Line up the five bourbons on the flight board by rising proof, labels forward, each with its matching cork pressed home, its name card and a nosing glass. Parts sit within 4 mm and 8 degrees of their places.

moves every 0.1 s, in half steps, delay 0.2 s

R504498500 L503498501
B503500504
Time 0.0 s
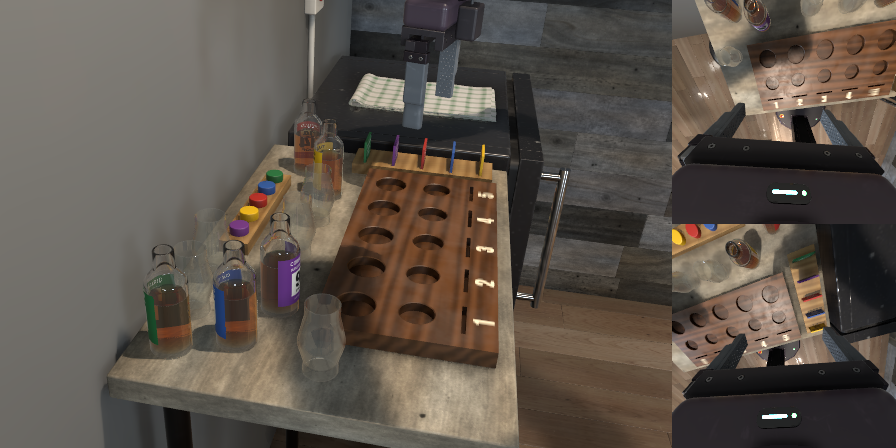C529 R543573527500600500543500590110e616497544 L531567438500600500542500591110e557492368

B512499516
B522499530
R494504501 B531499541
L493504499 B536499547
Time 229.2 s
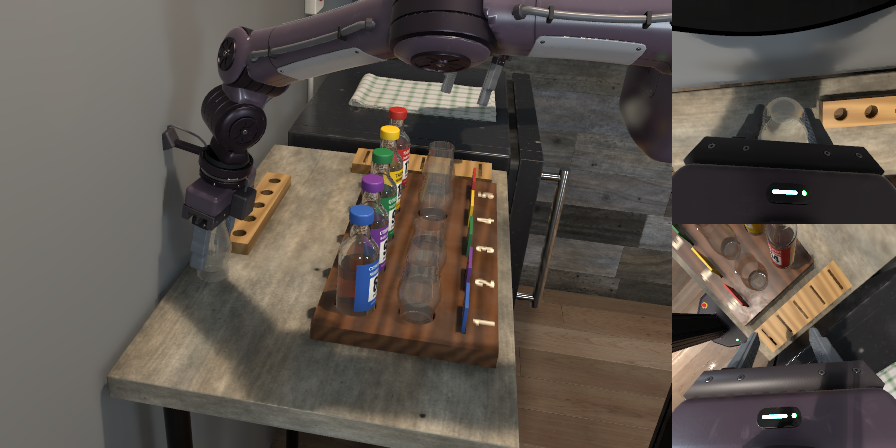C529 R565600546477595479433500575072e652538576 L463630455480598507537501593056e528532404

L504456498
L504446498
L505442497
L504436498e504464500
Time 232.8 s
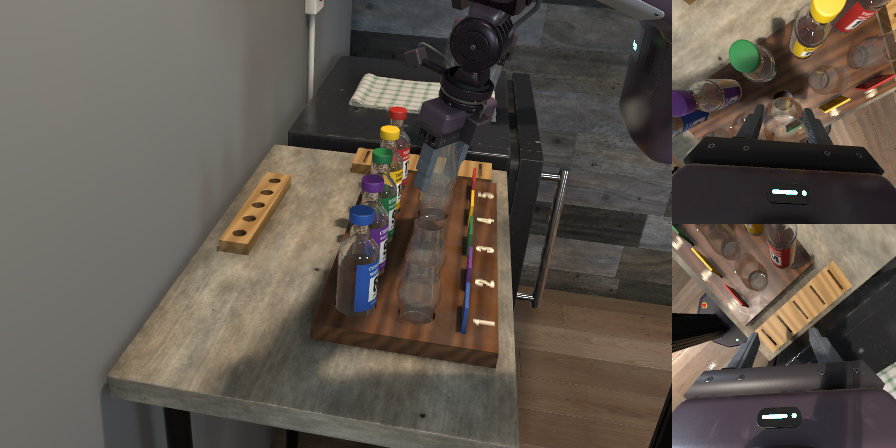C529 R565600546477595480433500575072e652538576 L542609472486598515573500568056e531511397

L500536496
L500530496
L503528496
L504522498
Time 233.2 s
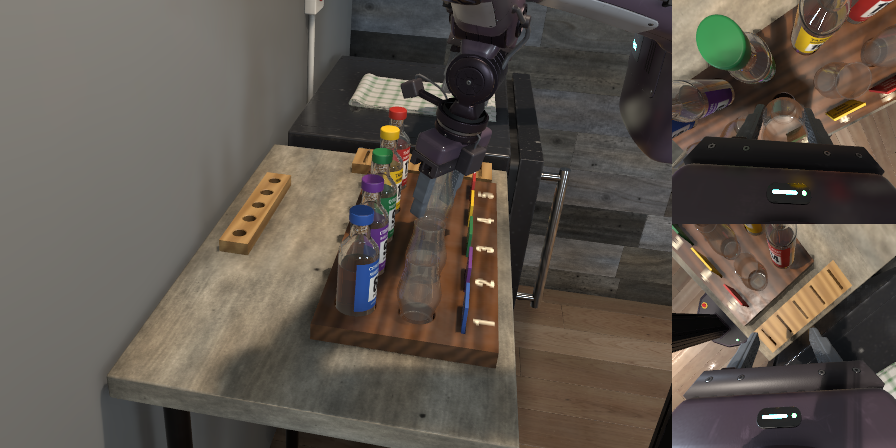C529 R565600546477595479433500575072e652538576 L542618471486598515573500568056e529517399

L504514498e500504509
L501506497
hold
hold
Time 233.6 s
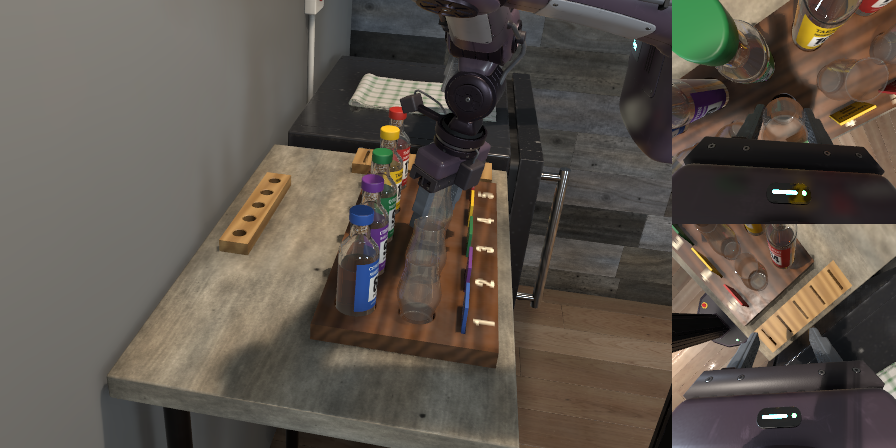C529 R565600546477595479433500575072e652538576 L542622471485598515573501568056e529518400

hold
L500500500
L499502503
L500504500
L501506497
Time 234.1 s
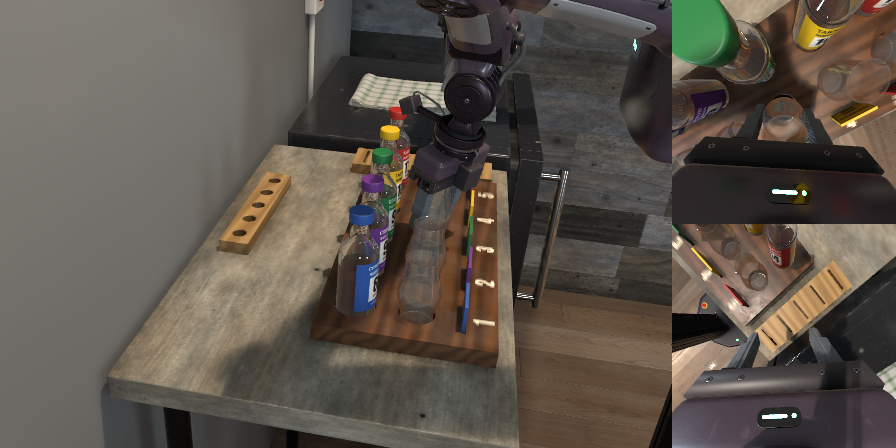C529 R565600546477595479433500575072e652538576 L542623472486598515573500568056e529519400

L501506497
L501506497
L501506497
L502508499
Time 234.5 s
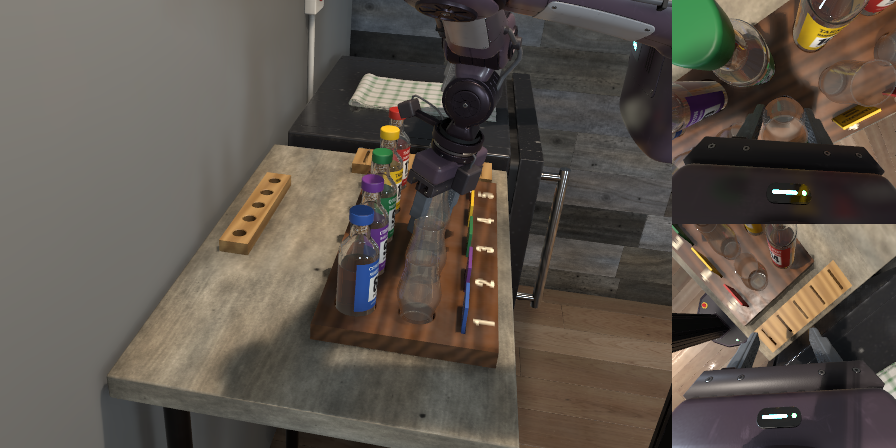C529 R565600546477595479433500575072e652538576 L542625472486598515573500568056e529520401

L502508499
L503508496
L501506497
L501506497
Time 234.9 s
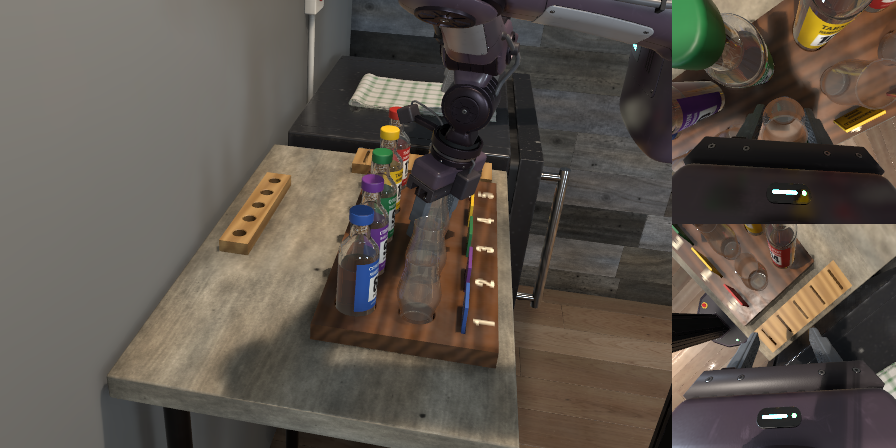C529 R565600546477595479433500575072e652538576 L542627472486598515573500568056e529521401

hold
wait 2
L503502496500500500516
hold
hold
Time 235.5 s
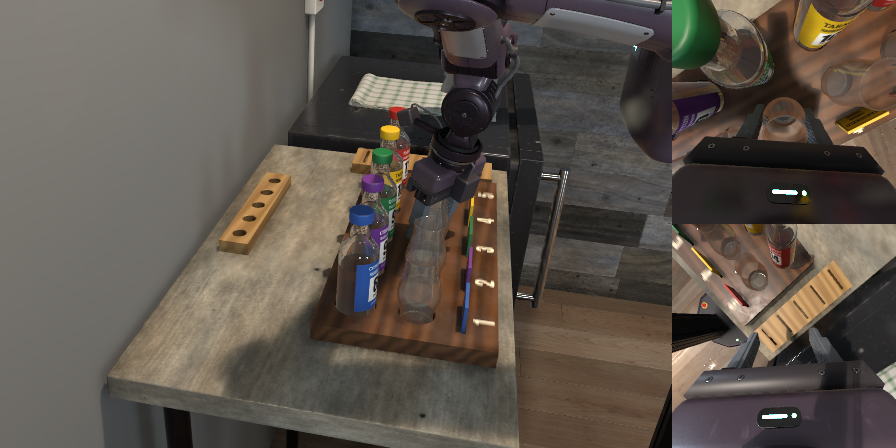C529 R565600546477595479433500575072e652538576 L542627472485598515573500568056e528522401

hold
hold
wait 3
L501492497
L501484497
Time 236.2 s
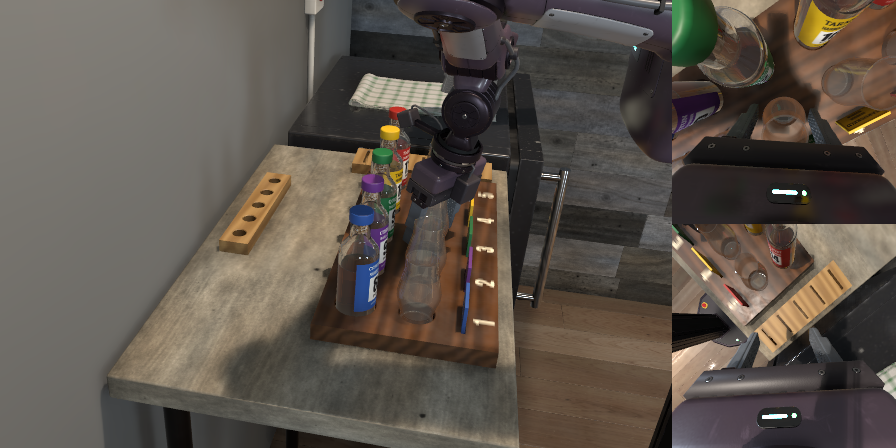C529 R565600546477595479433500575072e652538576 L542627472485598515573500568072e528522401

L501472497
L503460496
L501448497e507466492
L501444497e508462494
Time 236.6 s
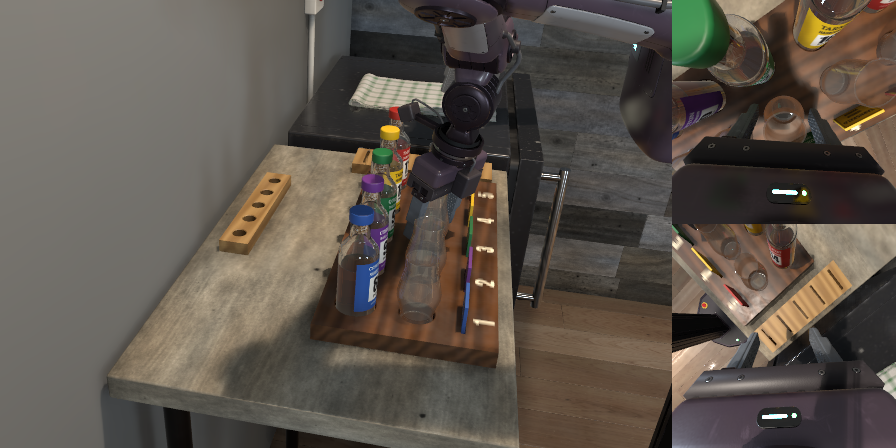C529 R565600546477595479433500575072e652538576 L542623472485598515573500568072e529519400

L504438498
L503434496
L501438493
L498446487
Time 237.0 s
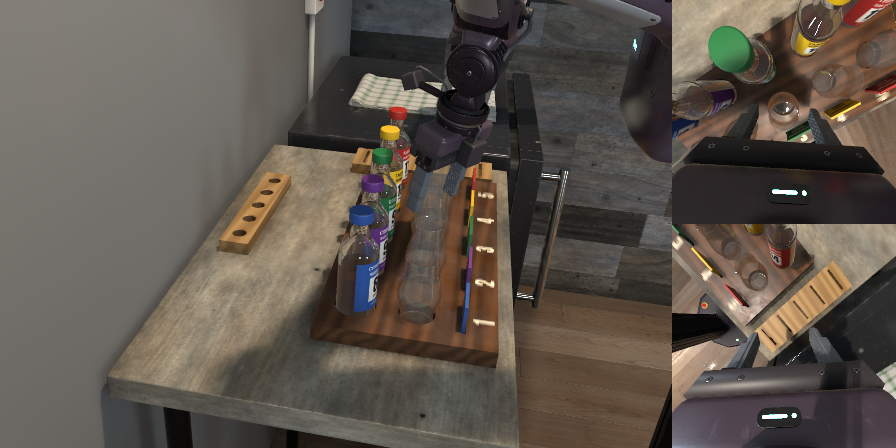C529 R565600546477595479433500575072e652538576 L542610472485598515573500568072e531511396

L498460474
L500472458497500499500e509480460
L498484441e511486446
L498494428499500498500e512498429
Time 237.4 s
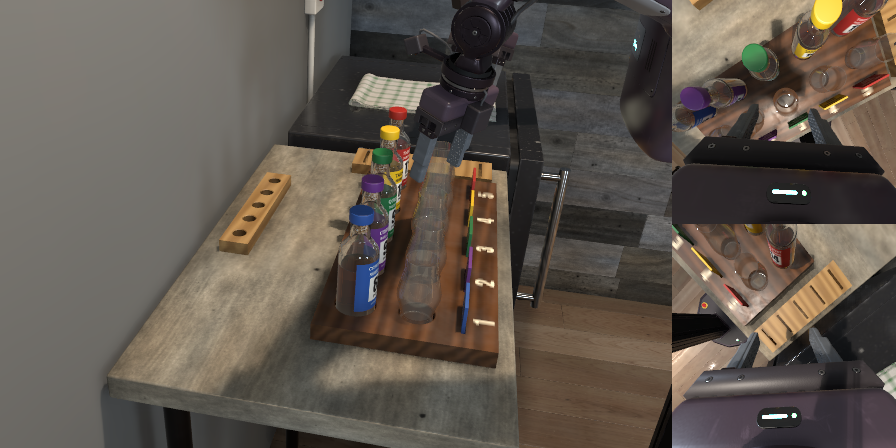C529 R565600546477595479433500575072e652538576 L542599468485598515573500568072e533505389

L496496419498500496500
L493496417496500497500
L491498413
L493500412497500499500
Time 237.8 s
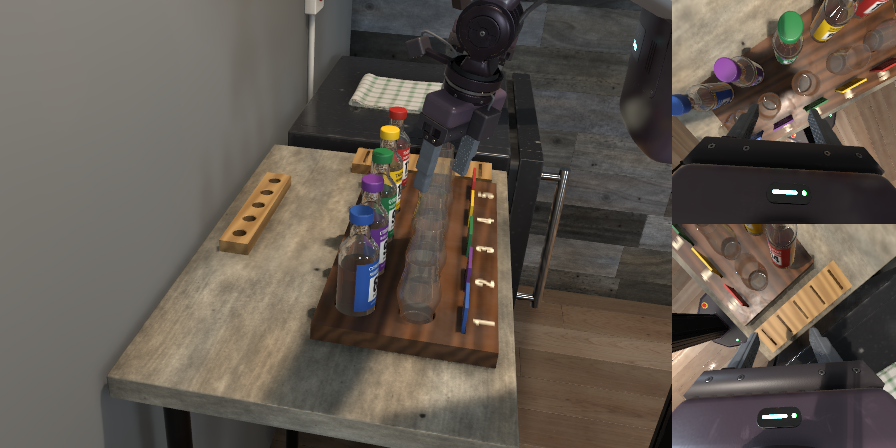C529 R565600546477595479433500575072e652538576 L540598452487598514573500568072e537506372

L490500411496500497500e544514412
L487500410e552516415
L487498413496500497500e555524417
L485500414e557530425
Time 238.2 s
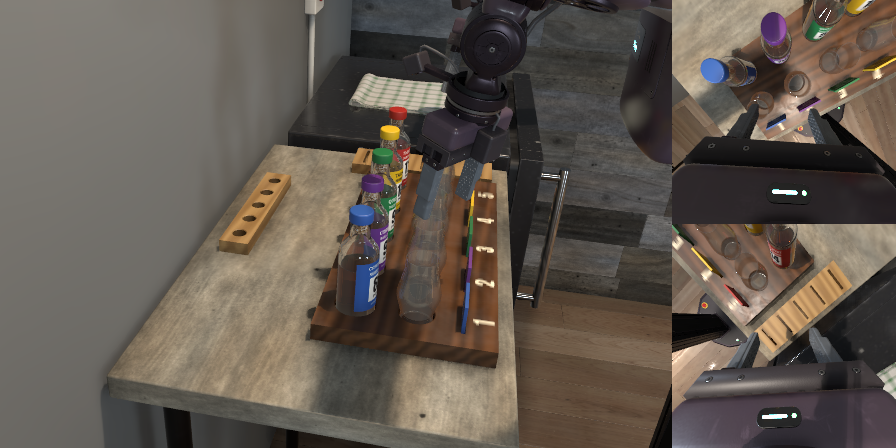C529 R565600546477595479433500575072e652538576 L538598430489599512573500568072e547510351

L483500415497500499500e560532431
L483500415496500497500
L482500418
L480500418497500499500
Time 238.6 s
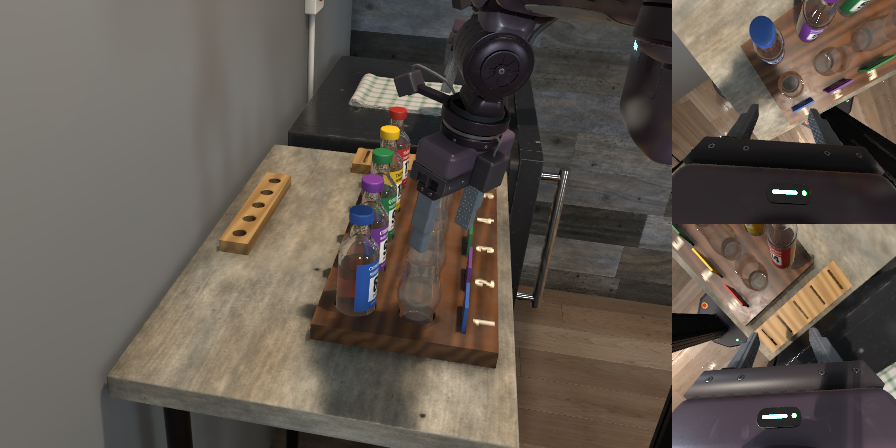C529 R565600546477595479433500575072e652538576 L534598411491599510574500568072e561517335

L483500424497500499500
L486502431496498497500
L488502444e531508487
Re496504502 L490500456497500499500e524496490
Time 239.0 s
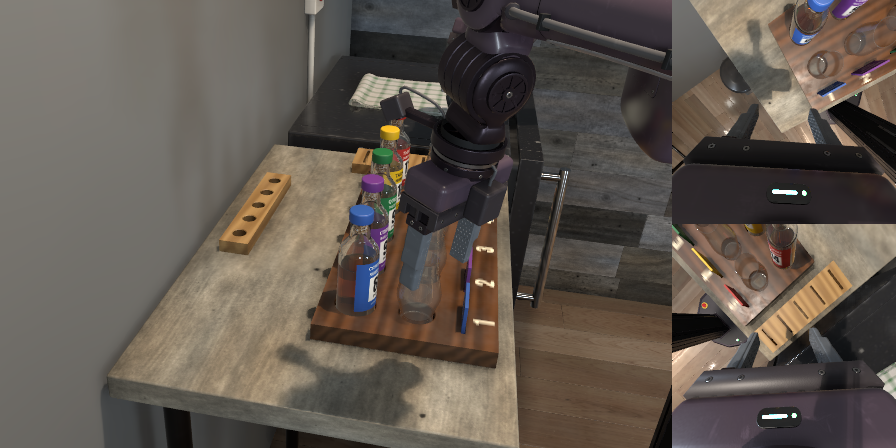C529 R565600546477595479433500575072e652538576 L530598395492599509573500568072e574526327

L493498472e515494495
L498500483e508496498
L500500491
hold
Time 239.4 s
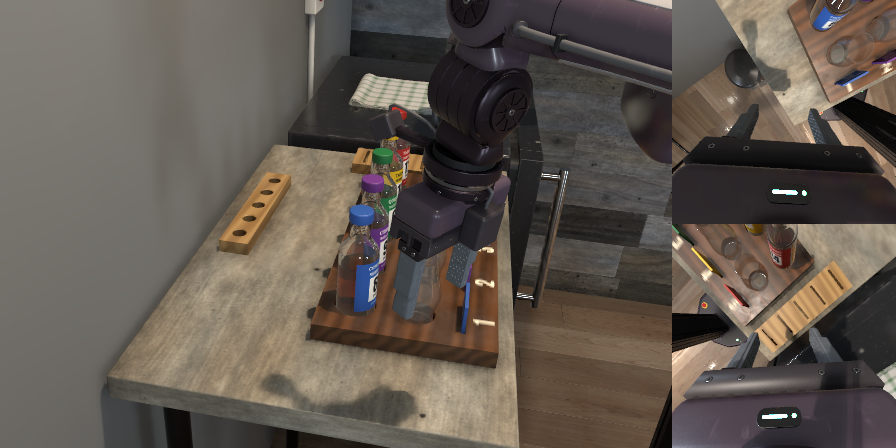C529 R565600546477595480433500575072e652539576 L529598388493599508574500568072e578526325

hold
hold
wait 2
L503498501
hold
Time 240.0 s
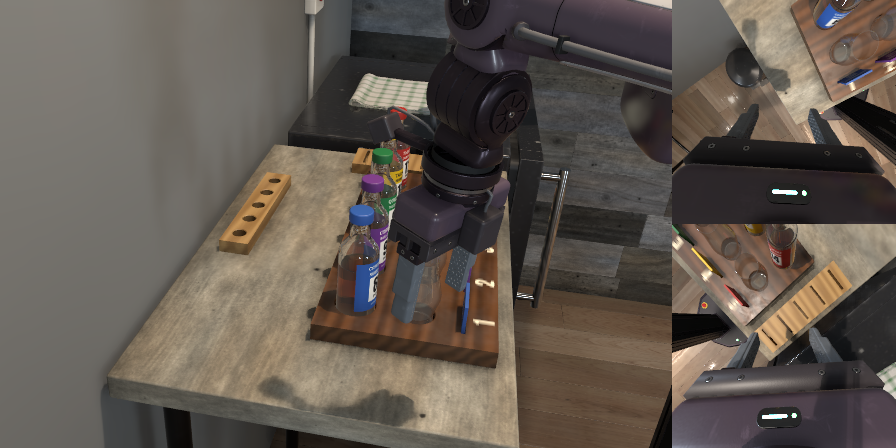C529 R565600546477595480433500575072e652539576 L528598387493599508573500568072e578526325

hold
hold
hold
hold
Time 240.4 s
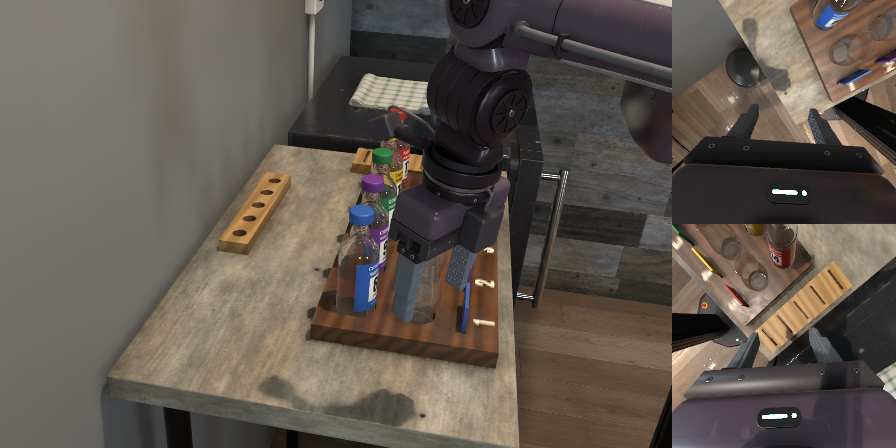C529 R565600546477595480433500575072e652539576 L528598388493599508573500568072e578525325

hold
hold
hold
hold
